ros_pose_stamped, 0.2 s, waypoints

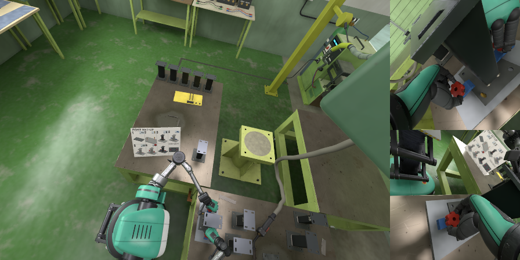R 565 39 67, 0 0 -100, -73 68 0, 21, tips 15 21 124, 15 71 125, 6 43 73, -10 40 65, -22 39 59. L 572 213 68, 0 0 -100, -96 27 0, 22, tips 15 -20 124, 15 -71 125, 6 -43 74, -10 -40 66, -21 -39 59. Base. Camera 278 17 1475, 3 54 -84, 98 16 14
right_pose: {position: {x: 0.5652, y: 0.0387, z: 0.0671}, orientation: {x: 0.399, y: -0.917, z: 0.000, w: 0.001}}
right_gripper: {position: 0.0213}
right_thumb: {thumb_x: 0.0148, thumb_y: 0.0209, thumb_z: 0.1240}
right_index: {index_x: 0.0154, index_y: 0.0709, index_z: 0.1250}
right_middle: {middle_x: 0.0065, middle_y: 0.0435, middle_z: 0.0734}
right_ring: {ring_x: -0.0096, ring_y: 0.0403, ring_z: 0.0654}
right_little: {little_x: -0.0216, little_y: 0.0392, little_z: 0.0589}
left_pose: {position: {x: 0.5722, y: 0.2131, z: 0.0677}, orientation: {x: -0.602, y: 0.798, z: 0.000, w: 0.002}}
left_gripper: {position: 0.0220}
left_thumb: {thumb_x: 0.0150, thumb_y: -0.0204, thumb_z: 0.1244}
left_index: {index_x: 0.0152, index_y: -0.0713, index_z: 0.1249}
left_middle: {middle_x: 0.0065, middle_y: -0.0435, middle_z: 0.0740}
left_ring: {ring_x: -0.0100, ring_y: -0.0403, ring_z: 0.0658}
left_little: {little_x: -0.0211, little_y: -0.0389, little_z: 0.0593}
base: {forward: 0.0000, left: 0.0000, turn_left: 0.000}

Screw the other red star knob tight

right_pose: {position: {x: 0.5656, y: 0.0388, z: 0.0676}, orientation: {x: 0.288, y: -0.958, z: 0.000, w: 0.002}}
right_gripper: {position: 0.0043}
right_thumb: {thumb_x: 0.0161, thumb_y: 0.0330, thumb_z: 0.1221}
right_index: {index_x: 0.0168, index_y: 0.0608, index_z: 0.1232}
right_middle: {middle_x: 0.0065, middle_y: 0.0434, middle_z: 0.0710}
right_ring: {ring_x: -0.0096, ring_y: 0.0403, ring_z: 0.0629}
right_little: {little_x: -0.0205, little_y: 0.0392, little_z: 0.0566}
left_pose: {position: {x: 0.5725, y: 0.2131, z: 0.0682}, orientation: {x: -0.504, y: 0.864, z: 0.000, w: 0.002}}
left_gripper: {position: 0.0038}
left_thumb: {thumb_x: 0.0160, thumb_y: -0.0334, thumb_z: 0.1224}
left_index: {index_x: 0.0161, index_y: -0.0593, index_z: 0.1229}
left_middle: {middle_x: 0.0065, middle_y: -0.0434, middle_z: 0.0713}
left_ring: {ring_x: -0.0100, ring_y: -0.0403, ring_z: 0.0632}
left_little: {little_x: -0.0201, little_y: -0.0387, little_z: 0.0567}
base: {forward: 0.0000, left: -0.0001, turn_left: 0.000}
